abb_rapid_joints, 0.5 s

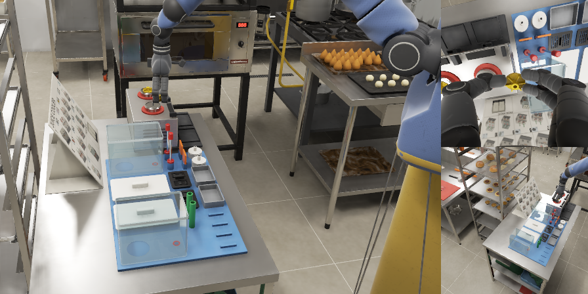R joints -4 130 -70 93 -13 36 63, 248 -1016 237, 2 1 -100, 84 53 2, 27, tips 0 -26 158, 15 21 159, -15 26 160. Torso joints 836. Base. Camera 1535 -42 1000, -75 -42 -51, -51 86 6
MoveAbsJ [-3.9,129.7,-69.5,93.2,-13.1,36.4,62.9], vmax, fine, tool0;
g_MoveTo 26.5;
Set_thumb [0.0,-25.5,158.2];
Set_index [15.2,20.9,158.9];
Set_middle [-15.2,26.1,160.2];
Set_torso [835.6];
Set_base [0.0,0.0,0.0];

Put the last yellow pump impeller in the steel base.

MoveAbsJ [-3.1,123.7,-74.6,83.1,-11.4,39.9,58.3], vmax, fine, tool0;
g_MoveTo 11.9;
Set_thumb [0.0,-22.8,156.7];
Set_index [15.2,21.6,159.0];
Set_middle [-15.2,20.2,158.1];
